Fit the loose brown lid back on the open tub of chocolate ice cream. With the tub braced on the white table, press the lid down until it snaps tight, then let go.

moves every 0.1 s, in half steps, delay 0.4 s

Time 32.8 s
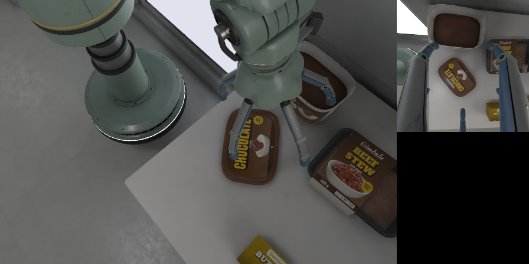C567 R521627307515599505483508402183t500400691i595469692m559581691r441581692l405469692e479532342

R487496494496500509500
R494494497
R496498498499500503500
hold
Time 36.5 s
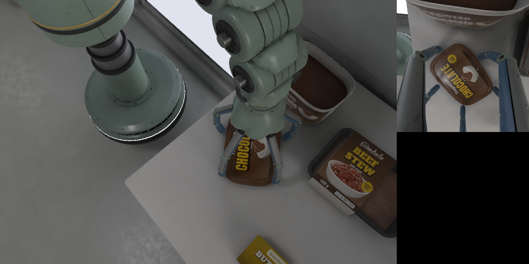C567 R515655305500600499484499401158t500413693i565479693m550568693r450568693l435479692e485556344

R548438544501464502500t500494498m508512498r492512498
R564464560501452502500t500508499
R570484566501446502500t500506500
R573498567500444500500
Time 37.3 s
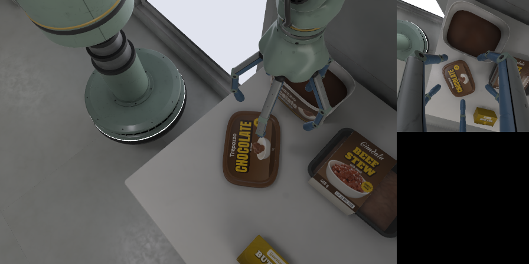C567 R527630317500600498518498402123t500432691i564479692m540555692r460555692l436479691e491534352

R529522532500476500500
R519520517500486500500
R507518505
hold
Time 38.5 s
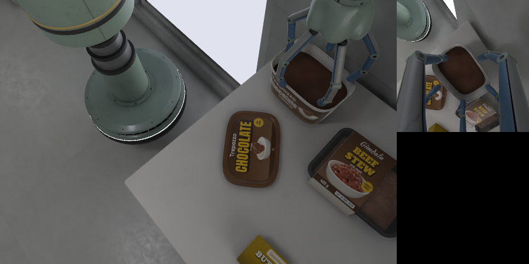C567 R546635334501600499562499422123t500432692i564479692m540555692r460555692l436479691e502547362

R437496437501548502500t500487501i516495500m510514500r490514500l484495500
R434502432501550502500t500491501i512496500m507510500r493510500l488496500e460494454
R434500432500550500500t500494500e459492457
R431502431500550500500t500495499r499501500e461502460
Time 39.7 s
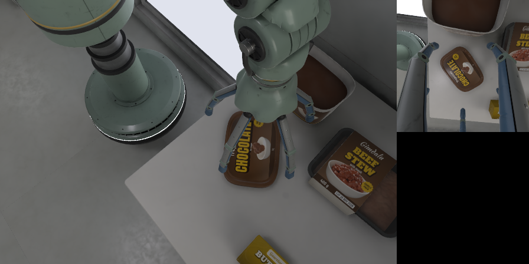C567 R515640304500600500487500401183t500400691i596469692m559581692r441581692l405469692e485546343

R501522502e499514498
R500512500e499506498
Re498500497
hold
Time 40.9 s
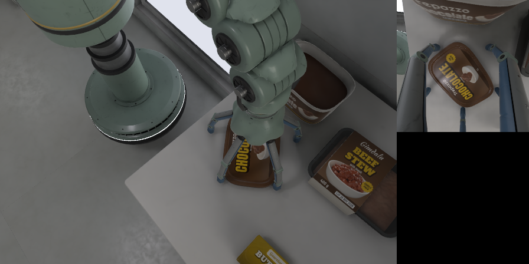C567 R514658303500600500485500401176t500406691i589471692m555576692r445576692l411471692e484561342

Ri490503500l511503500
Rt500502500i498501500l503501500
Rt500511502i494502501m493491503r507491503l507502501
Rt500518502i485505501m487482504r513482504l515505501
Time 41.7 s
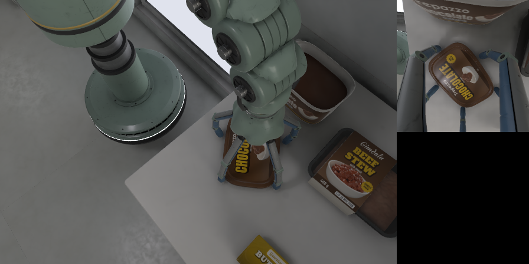C567 R514658303500600500485500401173t500408692i568478692m555575692r446575692l431478692e484561342

R500480500i486505500
R502464499
R502450499
R500436500
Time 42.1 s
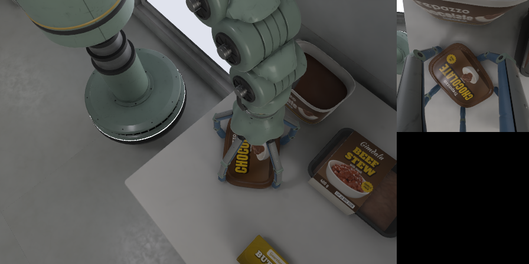C567 R514657303500600500485500401170t500410692i563479692m554574692r446574692l436479692e484561342

R500424504501498502500
R511420515501490502500i487506500m484479504l514506500
R529422527501480502500i487506500m484479504r516479504l514506500
R545446546501466502500i487506500m484479504r516479504l514506500
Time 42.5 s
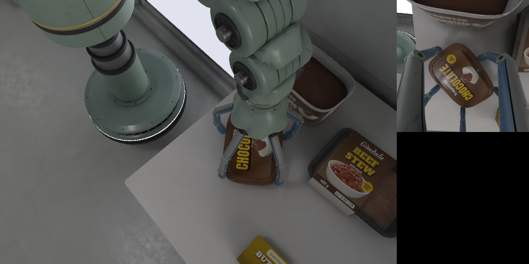C567 R515649303501600499485499401170t500410692i563479692m554574692r446574692l436479692e484553342

R559470559501456502500i487506500m483480504r516479504l514507500
R565488566501450502500t500519503i487506500m483480504r517479504l514507500
R567498565500450500500i487506500m483480504r517479504l514507500
R562502564502454499500i487506500m483480504r517479504l514507500e531512531
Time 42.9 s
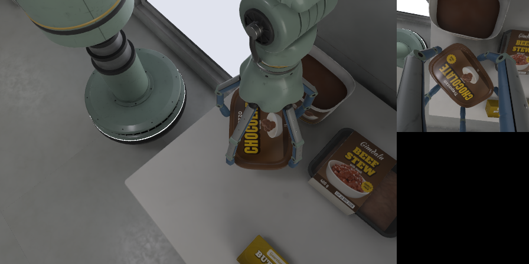C567 R519632307500600499496499400170t500410692i563479692m554574692r446574692l436479692e485538345

R555500561503458501500i487507500m483480504r517479504l514507500e528522528
R550502552500462500500i487507500m483480504r517479504l514507500e524526521
R545506543499468498500i487507500m483480504r517479504l514508500e521532520
R530516533502476499500i487507500m483480504r517479504l514508500e516538516
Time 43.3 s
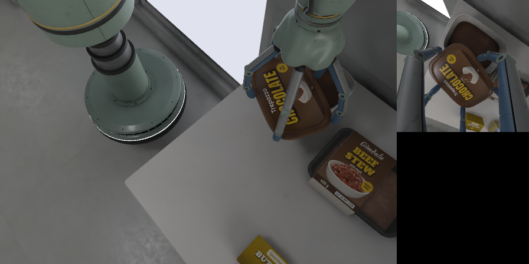C567 R533630321500600499532499405170t500410692i563479692m554574692r446574692l436479692e493535353

R526516522502482499500i487507500m482480504r517479504l514508500e520532514
R516516512502490499500i487507500m482480504r517479504l514508500e516524512
R506518506500496500500i487508500m482480504r517479504l514508500e507518508
R503508501i487508500m482480504r517479504l513508500
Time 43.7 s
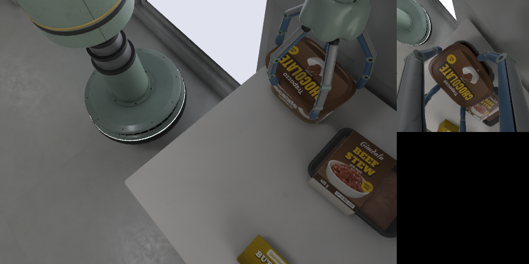C567 R543631332500600499556499417170t500410692i563479692m554574692r446574692l436479692e499541359

Ri487508500m482480504r517479504l513508500
R500500500i487508500m482480504r517479504l513509500
Ri488508500m482481504r517479504l513509500
Ri488508500m482481504r517479504l513509500
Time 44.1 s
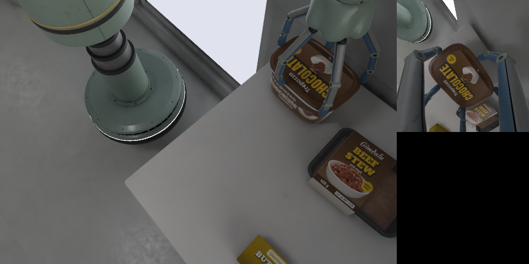C567 R545634335500600500562500421170t500410692i563479692m554574692r446574692l436479692e501547361

Ri488508500m482481504r517479504l513509500
R497502499502500499500i488508500m482481504r518479504l513509500
R496504500502500496500i488508500m482481504r518479504l513509500
R497504499504500495500i488508500m482481504r518479504l513509500
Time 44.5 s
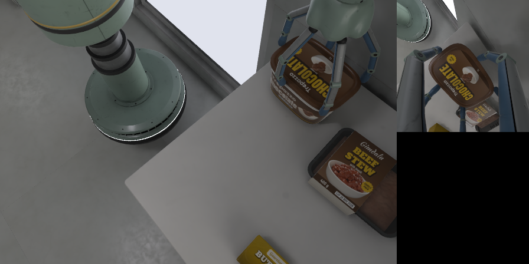C567 R546634335500600499562499421170t500410692i563479692m554574692r446574692l436479692e501546362

Ri488508500m482481504r518479504l513509500
R502502499501500497500i488508500m482481504r518479504l513509500
R501502502i488508500m482481504r518479504l513509500
R503500501i488508500m481481504r518479504l513509500
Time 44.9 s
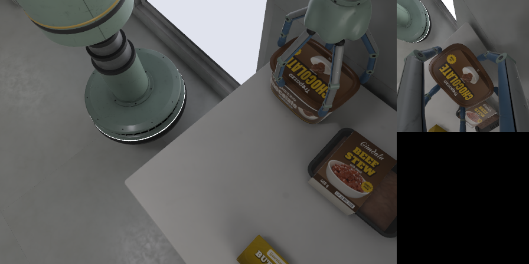C567 R545635335502600501562499421170t500410692i563479692m554574692r446574692l436479692e501544361

R504500502i488508500m481481504r518479504l513510500
R504502502499500503500t500518503i489509500m481481504r518479504l513510500
R504502502498500504500i489509500m481481504r518479504l513510500
R504504502496500505500i489509500m481481504r518479504l513510500
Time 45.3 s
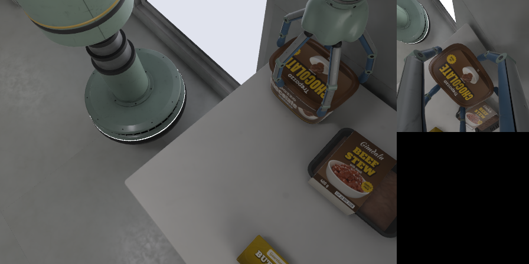C567 R545635335503600502562499421170t500410692i563479692m554574692r446574692l436479692e500542360

R499504503i489509500m481481504r518479504l513510500
R500502500498500501500i489509500m481481504r518479504l513510500
Ri489509500m481481504r518479504l513510500
Ri489509500m481481504r518479504l512510500
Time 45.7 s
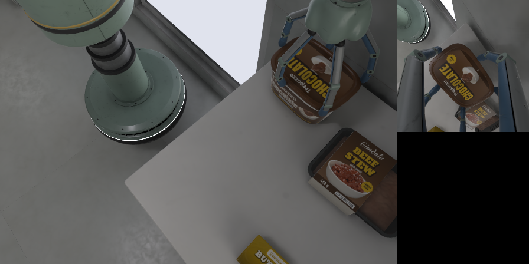C567 R546636335502600500562499421170t500410692i563479692m554574692r446574692l436479692e501545361

Ri489509500m481481504r518479504l512510500
Rt500513503i492507500m486486504r514485504l509508500
Rt500504501i497502500m495495502r505495502l503503500
Rt500499500i501500500m500501500r500501500l499500500
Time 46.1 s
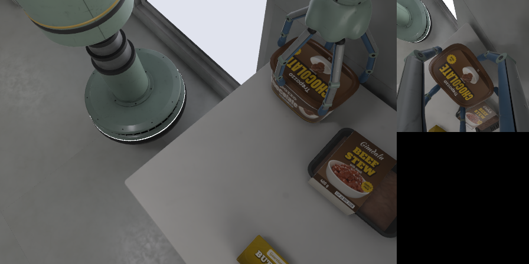C567 R546636336500600499562499421170t500410692i563479692m554574692r446574692l436479692e502546362

Rt500499500i501500500m501501500r499501500l499500500
Rt500498500i502499500m501501500r499501500l498499500
Rt500498500i502499500m501501500r499501500l498499500
Rt500496499i507498500m502503500r497504500l493498500
Rt500494500i518494500m503504500l483494500
Rt500493500i526491500l474492500
Ri521493499l479493499
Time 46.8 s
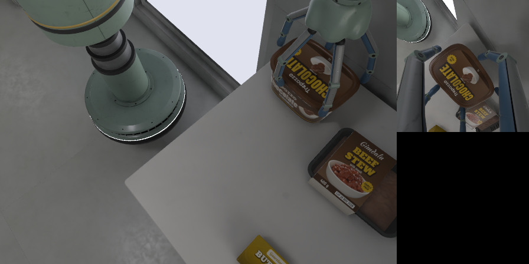C567 R546636336500600499562499421177t500407692i566479692m556577692r444577692l434478692e502546362

Rt500499500
hold
hold
hold
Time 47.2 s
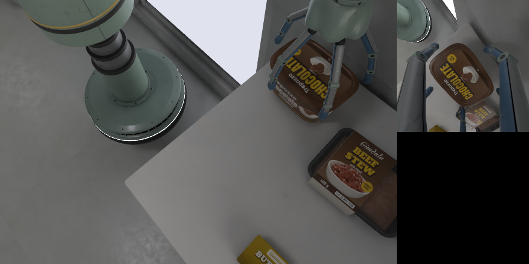C567 R546636336500600499562499421183t500399691i590471693m559581692r441581691l410471692e502546362

hold
R500496500
R502492499
R500488500
R500488500
R500488500
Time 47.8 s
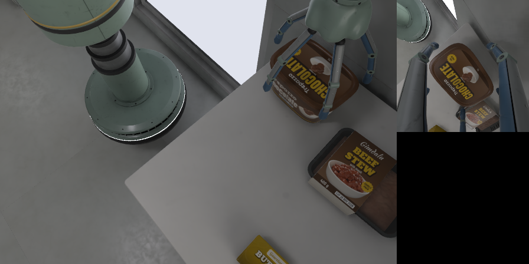C567 R546636336500600499562499421183t500399691i595469692m559581692r441581691l405469691e502546362

R500494500
R500496500
hold
hold
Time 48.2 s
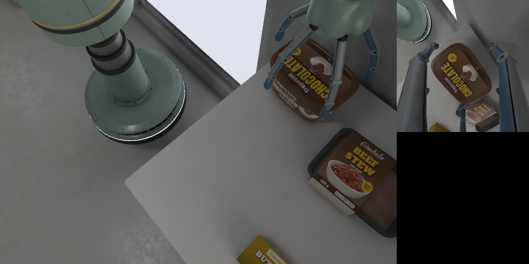C567 R546633335501600499562499421183t500399691i595469692m559581692r441581691l405469691e502544362

Rt500503500i498501500m498498500r502498500l503501500
Rt500509500i492502500m495493500r505493500l508503500
Rt500512500i489503500m493491500r507491500l511504500
Rt500510500i490503500m494491500r507491500l511504500
Rt500507500i490503500m494492500r507491500l511504500
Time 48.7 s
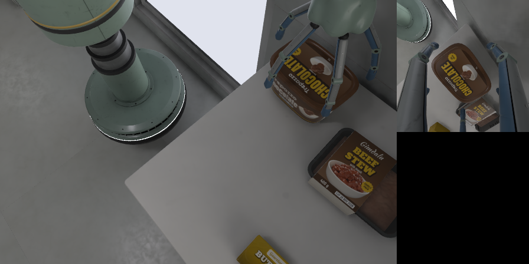C567 R546633335500600499562499421183t500399691i595469692m559581692r441581691l405469691e502544362

Rt500505500i490503500m494492500r507491500l511504500
Rt500506500i490503500m494492500r507491500l511504500
Rt500507500i490503500m494492500r507491500l511504500
Rt500508500i490503500m494492500r507491500l511504500
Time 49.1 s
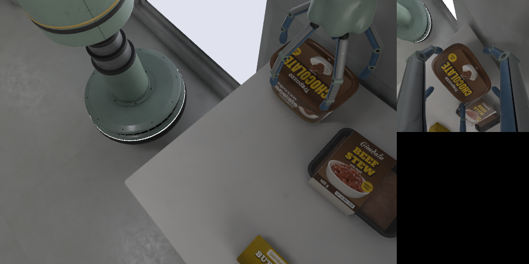C567 R546633335500600499562499421160t500413692i582473692m551570692r450569692l419474692e502544362

Rt500508500i490503500m494492500r507491500l511504500
Rt500509500i490503500m494491500r507491500l511504500
Rt500509500i490503500m494491500r506492500l505501500
Rt500509500i491503500m494492500r503496500l505501500
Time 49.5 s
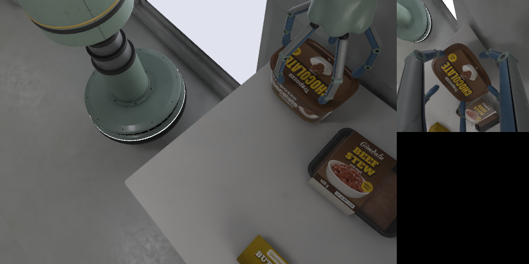C567 R546633335500600499562499421136t500422692i569478692m543559692r459557692l433478692e502544362

Rt500509500i496501500m497496500r502497500l504501500
Rt500510500i497501500m498497500
Rt500502499i494502499m496495499r504494499l506502499
Rt500511499i479507497m487483497r512483497l519506497
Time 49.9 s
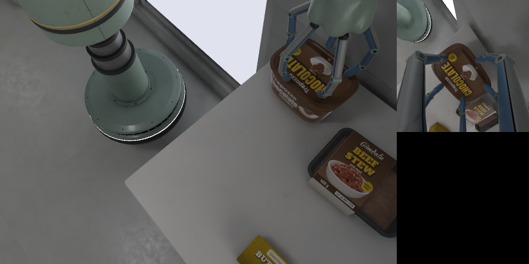C567 R546633335500600499562499421110t500434692i556482692m535548692r467546692l444482692e502544362

Rt500501500i499500500m500499500r500499500l501500500
Rt500501501i507498501m504506501r495506501l493498501
hold
hold
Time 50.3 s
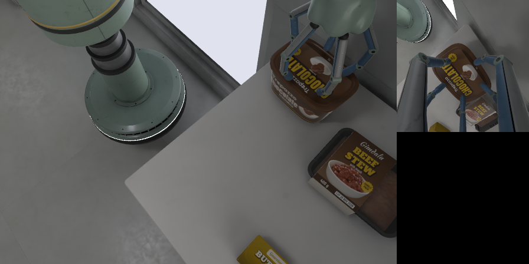C567 R546633335500600499562499421095t500442691i549484691m530542691r470541691l451484691e502544362

R500502500
hold
R500504500
R500504500
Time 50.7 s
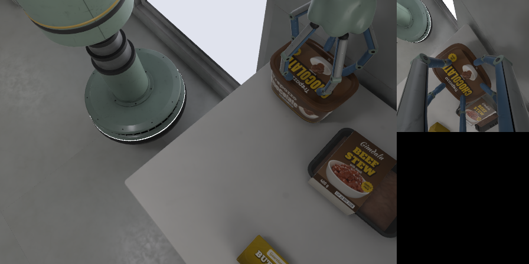C567 R546633335500600499562499421096t500445692i551483692m532544692r468543691l449483691e502544362

R500506500
R502508499
R502510499
R500512500
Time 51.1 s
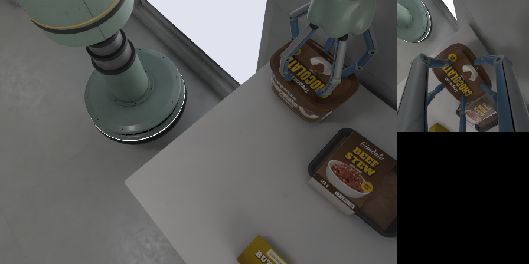C567 R546633335500600499562499421097t500445692i551483692m532544692r468544691l448483691e502544362

R498516501t500500499
R501520502
R499524503501500502500
R498524501l500500501
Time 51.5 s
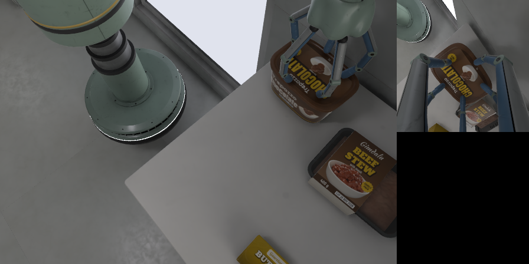C567 R546634335501600499562499421097t500445692i551483692m532544692r468544691l448483691e502546362

R498526501
Ri501500501
Rt500500501l500500502
hold
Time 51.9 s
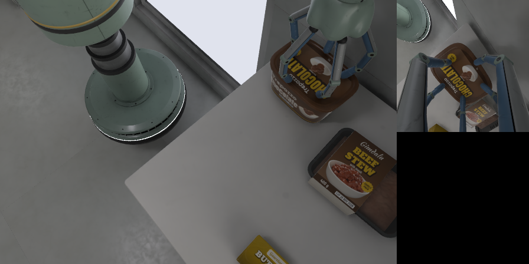C567 R546635335501600499562499421097t500445691i552483691m532544691r468544691l448483691e502548362

R498524501t500498501i504499501m502503500r498503501l497499502
R498512501t500491500i510497501m506509500r494509501l491497502
R498500501t500483500i518494500m511515500r489515500l483494501
R498496501t500480499i526492499m511515499r485521499l474491500
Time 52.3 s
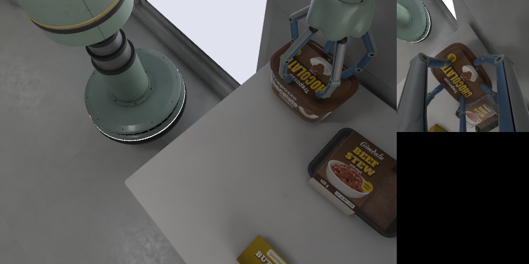C567 R546635335501600499562499421097t500445691i552483691m532544691r468544691l448483691e502549362

R500492500t500484500i521493499m509513500r488516499l470490498
Rt500485500i513496500m508511500r492511500l483495499
R503494501t500487500i510497500m509512500r493509500l490497499
Rt500485500i511496500m509513500r493510500l492498500
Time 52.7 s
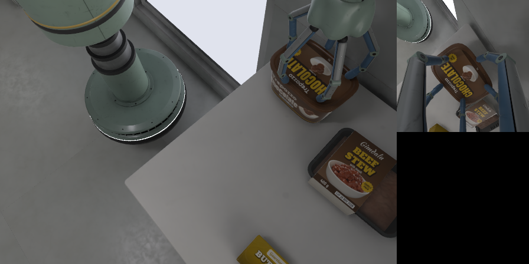C567 R546634336500600500562500421125t500432692i565479692m540556692r460555692l437479693e502549362

Rt500490501i512496500m509512500r492510500l490497500
Rm505507500
Rt500496499
R500502500t500497499
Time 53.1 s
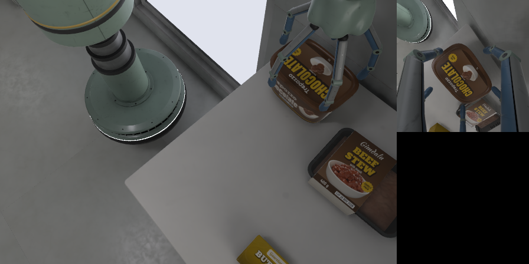C567 R546633336500600500562500421166t500411692i585472691m552572691r447573691l413472691e502547362

R500504500
R500508500t500499500
R500514500
R500516500
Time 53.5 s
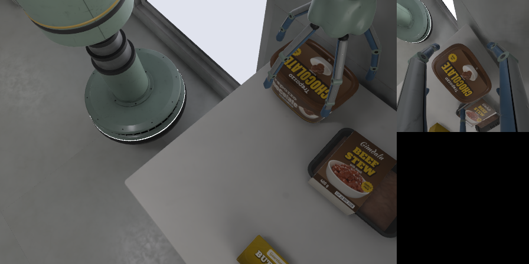C567 R546633336500600500562500421183t500401692i596469691m559581691r441581691l404469691e502546362

R500516500
hold
R500504500
hold
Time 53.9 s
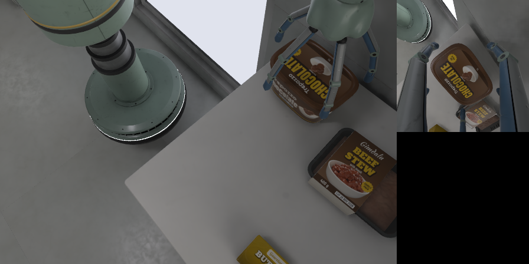C567 R546635336500600500562500421183t500400691i596469691m559581691r441581691l404469691e502548362

hold
Rt500503500i497501500m498497500r502498500l504501500
Rt500509500i491503500m495493500r505493500l509503500
Rt500512500i488504500m493490500r507490500l512504500
Rt500510500i489504500m493491500r507491500l512504500
Rt500500501m499499501r501498501l506502501
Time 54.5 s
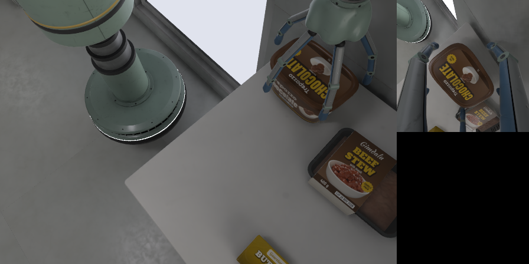C567 R546637336500600500562500421183t500400691i595469691m559581691r441581691l404469691e502549362

Rt500504503i491503503m491488504r509488504l509503503
Rt500514504i479507504m483476506r517476506l520507504
Rt500522504i471510503m477469505r523468505l529510503
Rt500524504m479472504
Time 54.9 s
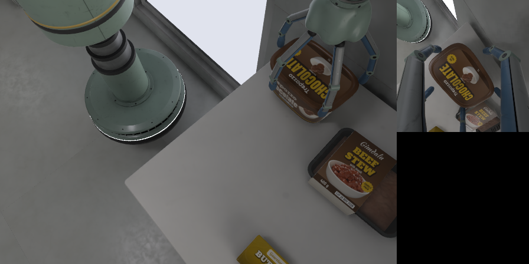C567 R546637336500600500562500421173t500409691i581474691m554575690r445575690l419474691e502550362

Ri488504501m482475504r521471505l514504501
Rm483476503
Ri488503500r520470504
hold
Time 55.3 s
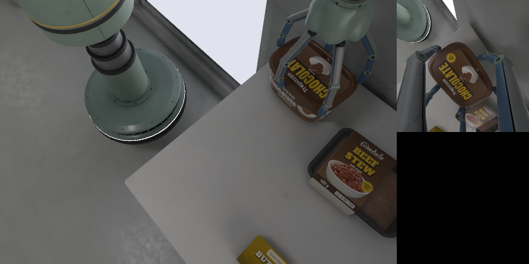C567 R546637336500600500562500421169t500407692i563479695m552571693r446574692l436479695e502550362

Ri487503500r520470504l513503500
Ri488502500r520469504l514503500
Ri488502501r520469505l514503500
Ri487502500r520469504l514503500
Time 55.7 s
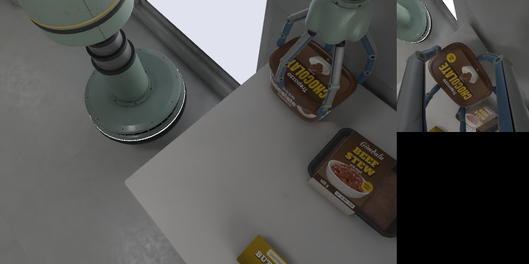C567 R546637336500600500562500421169t500407692i563479695m551571693r446574692l436479696e502550362

Ri487501500m483476503r519469504l514502500
R500498500i487501500m483476503r519469504l514502500
R500494500i487501500m483476503r519469504l514502500
R502492499i487500500m484476503r519468504l514502500
R502492499i487500500m484476503r518468504l514501500
Ri487500500m484476503r518468504l515501500
Ri487499500m484476503r518468504l515501500
Ri487499500m484476503r518468504l515501500
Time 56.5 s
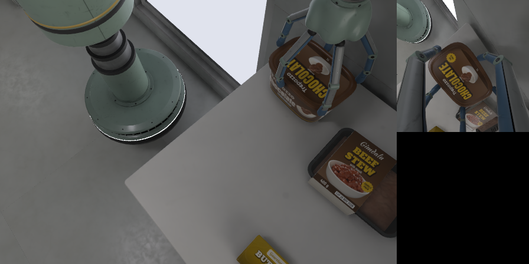C567 R546637336500600500562500421169t500407692i563479695m551571693r446574692l436479695e502549362

R500494500i487499500m484476503r517468504l515501500
Rt499525504i486499500m484477503r517468504l515500500
R500498500t499525504i486498500m485477503r517468504l515500500
R500504500t499525504i486498500m485477503r517468504l516500500
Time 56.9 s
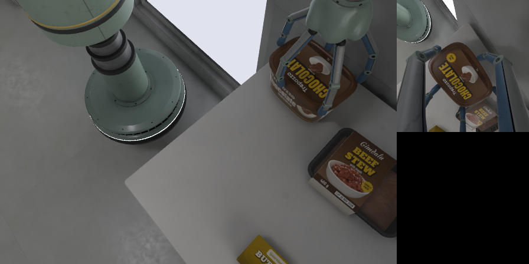C567 R546636336500600500562500421169t500407692i563479695m551571693r446574692l436479695e502549362

R500504500t499524504i486498500m485477503r517467504l516500500
R500502500t499524504i486498500m485478503r517467504l516500500
Rt499525504i486498500m485478503r516467504l516500500
Rt499525504i486498500m486478503r516468504l516500500
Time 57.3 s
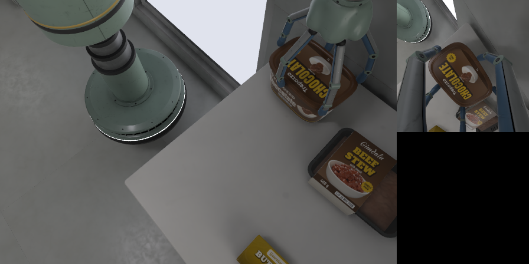C567 R546636336500600500562500421169t500407692i563479695m551571693r446574692l436479695e502549362

Rt499525504i486497500m486478503r516467504l516500500
Rt499524504i486497500m486478503r516467504l517500500
Rt499516504i490498500m490484503r512476504l513500500
Rt500506501i497499500m497495501r504492502l504500500
Rt500499500i501500500m500501500r500501500l499500500
Rt500499500i501500500m501501500r499501500l499500500
Rt500499500i502499500r499501500l498499500
Rt500498500m501501501r499501501
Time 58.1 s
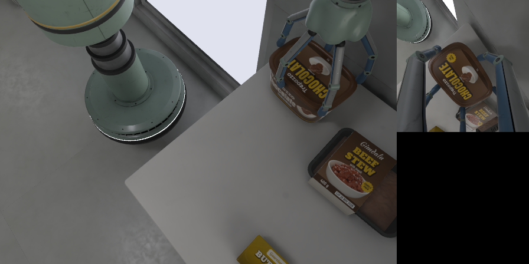C567 R546637336500600500562500421169t500407692i564479695m552571693r446574692l436479695e502551362

Rt500496499i509497500m503504500r497504500l491497500
Rt500494499i522493499m505507500r497504500l479493499
Ri524492498l477493498
Rt500499500i517494497m502503499r499501500l483495497
Ri508497497l492497497
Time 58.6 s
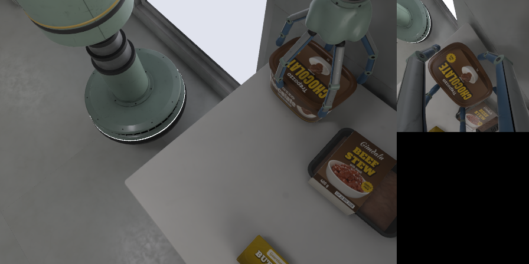C567 R546637336500600500562500421175t500404692i566479695m553573692r444577692l433478695e502550362

Ri504499498
Rm501501500l498499499
hold
hold
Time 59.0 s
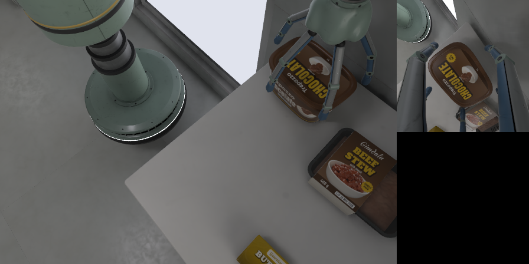C567 R546637336500600500562500421183t500398691i591470693m558580692r441581691l409470694e502550362

Ri501500500
hold
R500494500
R500488500
R500476500
R500466500
R491452496
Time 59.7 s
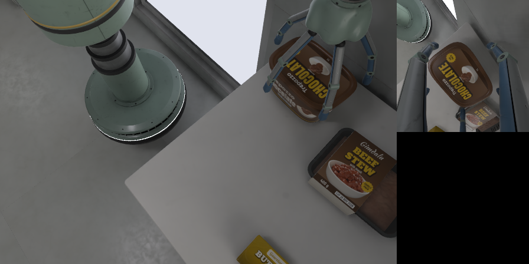C567 R546637336500600500562500421183t500399691i595469691m559581692r441581691l405469692e502550362

R480444493
R474440492
R483444491
R487456494
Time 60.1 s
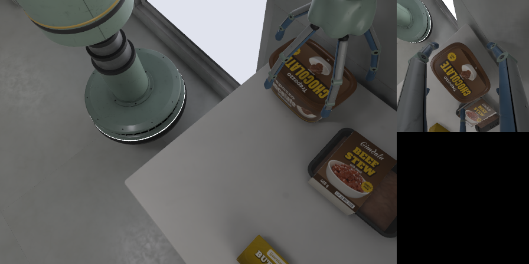C567 R546632335500600500562500421183t500399691i595469691m559581692r441581691l405469692e502546362

R490468494
R498482497
R501494497
hold
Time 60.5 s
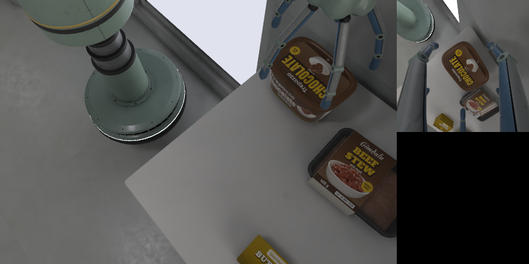C567 R542620334501600499562499421183t500399691i595469692m559581692r441581691l405469692e499529361

hold
hold
hold
hold
